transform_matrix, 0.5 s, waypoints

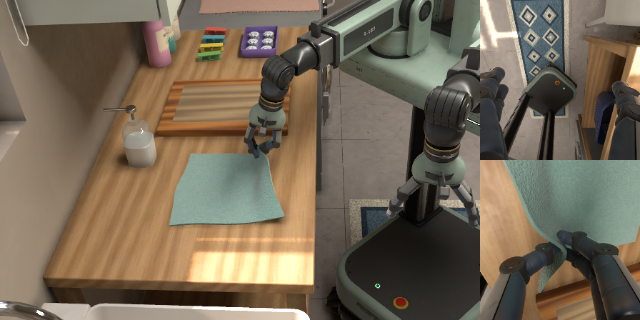R 545 -194 75, 16 -19 -97, 64 -73 25, 0, tips 0 -5 146, 12 4 146, -12 4 147. L 541 323 206, 0 0 -100, 64 -77 0, 126, tips 0 75 145, 12 -74 147, -12 -74 147. Camera 1302 800 1051, -45 -64 -62, -77 63 -9
right matrix: 0.753 0.638 0.161 0.545 0.658 -0.728 -0.192 -0.194 -0.006 0.251 -0.968 0.075; gripper: 0.000; thumb: 0.000 -0.005 0.146; index: 0.012 0.004 0.146; middle: -0.012 0.004 0.147
left matrix: 0.765 0.644 -0.001 0.541 0.644 -0.765 -0.001 0.323 -0.001 0.000 -1.000 0.206; gripper: 0.126; thumb: 0.000 0.075 0.145; index: 0.012 -0.074 0.147; middle: -0.012 -0.074 0.147

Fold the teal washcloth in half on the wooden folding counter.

right matrix: 0.753 0.656 0.054 0.597 0.659 -0.750 -0.065 -0.253 -0.002 0.084 -0.996 0.104; thumb: 0.000 0.024 0.126; index: 0.012 -0.019 0.133; middle: -0.012 -0.019 0.134
